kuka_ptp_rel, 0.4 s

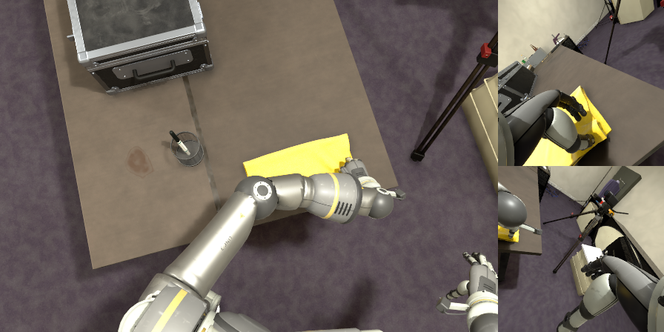R joints 121 84 -81 132 -121 66 -126, 632 -305 253, 0 0 -100, 100 0 0, 81, tips 13 -10 103, 18 89 104, 3 89 105, -11 90 102, -24 88 86. L joints 110 0 -100 62 40 -87 116, 778 -25 40, 2 2 -100, -72 -69 -3, 30, tips 12 -18 104, 20 -61 105, 5 -61 105, -8 -34 55, -18 -33 50. Torso joints 82. Camera 451 115 1181, 17 11 -98, 50 -87 -1

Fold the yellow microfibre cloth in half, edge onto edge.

R: PTP_REL {A1 -0.02, A2 -0.02, A3 -0.01, A4 -0.07, A5 0.01, A6 -0.05, A7 -0.04}
L: PTP_REL {A1 2.91, A2 3.79, A3 2.54, A4 8.29, A5 1.08, A6 -5.32, A7 0.13}
L: GRIP(32.2)
L: SET_thumb({thumb_x -0.1, thumb_y 3.6, thumb_z 0.0})
L: SET_index({index_x 0.0, index_y -4.0, index_z 0.0})
L: SET_middle({middle_x 0.0, middle_y -4.0, middle_z 0.0})
